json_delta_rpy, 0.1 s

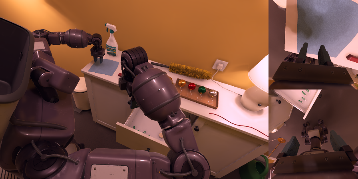R 527 -55 531, 0 0 -100, 0 -100 0, 94. L 506 574 287, -1 1 -100, 84 -55 -1, 34. Camera 360 -423 972, 31 64 -71, 93 -36 8

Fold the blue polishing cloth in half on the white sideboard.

{"left": {"position": {"x": 1.5, "y": 5.9, "z": -12.3}}}
